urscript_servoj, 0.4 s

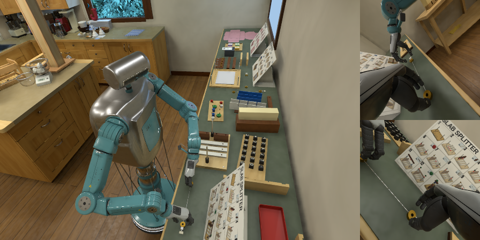R joints -14 52 9 116 49 -58 6, 392 -395 900, -1 0 -100, 98 18 0, 35, tips 15 22 125, 21 72 126, 4 72 125. L joints 59 -2 -80 77 62 -56 -15, 379 -166 899, 0 0 -100, -4 100 0, 35, tips 15 -22 124, 21 -72 125, 4 -72 125. Torso joints 372. Base. Camera 586 -816 1893, -25 73 -63, 96 25 -9
servoj([-0.2426, 0.9004, 0.1613, 2.0305, 0.8510, -1.0203, 0.0985]) # right
rq_move(163) # right
set_thumb([0.015, 0.022, 0.125]) # right
set_index([0.021, 0.072, 0.126]) # right
set_middle([0.004, 0.072, 0.125]) # right
servoj([1.0328, -0.0324, -1.3926, 1.3501, 1.0772, -0.9744, -0.2565]) # left
rq_move(162) # left
set_thumb([0.015, -0.022, 0.124]) # left
set_index([0.021, -0.072, 0.125]) # left
set_middle([0.004, -0.072, 0.125]) # left
set_torso([0.372])
set_base([0.000, 0.000, 0.0000])

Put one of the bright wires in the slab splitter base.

servoj([-0.2416, 0.8948, 0.1539, 2.0212, 0.8464, -1.0116, 0.0922]) # right
set_thumb([0.016, 0.022, 0.125]) # right
servoj([1.0278, -0.0370, -1.3949, 1.3392, 1.0734, -0.9667, -0.2601]) # left
